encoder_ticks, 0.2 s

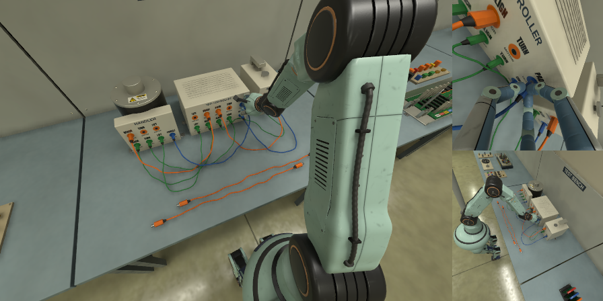R joints 18 26 116 -47 -23 93, 588 -132 126, 75 3 -66, 36 -86 37, 7, tips 0 -13 146, 6 3 144, -12 8 147. Torso joints 280. Base. Head -22 55. Camera 39 183 670, 53 -21 -82, -38 -93 0
2258,2342,3367,1508,1781,3111,7,0,-13,146,6,3,144,-12,8,147,280,0,0,2048,1797,2675

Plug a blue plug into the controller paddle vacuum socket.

2257,2347,3361,1507,1782,3112,0,0,-7,144,4,2,143,-5,3,143,280,0,0,2048,1797,2674
